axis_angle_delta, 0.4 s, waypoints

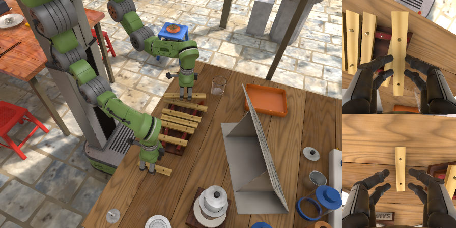R 464 -368 61, -1 1 -100, -2 100 1, 40, tips 18 -28 147, 18 28 147, -18 28 147, -18 -28 147. L 480 4 92, 0 1 -100, -31 95 1, 23, tips 19 19 146, 18 -20 146, -18 -19 146, -18 20 146. Base. Camera 673 -723 895, -21 58 -79, 94 34 0

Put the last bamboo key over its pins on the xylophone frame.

right position: 0.0 0.1 -0.5; rotation: -0.72 -0.69 -0.01 0.4; gripper: 4.0; index: 0.0 0.0 0.0; middle: 0.0 0.0 0.0; ring: 0.0 0.0 0.0
left position: 0.8 -5.4 -0.5; rotation: -0.02 0.00 -1.00 15.3; gripper: 0.8; thumb: 0.0 -1.0 -0.3; index: 0.0 1.5 -0.5; middle: 0.0 1.5 -0.5; ring: 0.0 -1.4 -0.5
base: 0.0 0.0 0.0
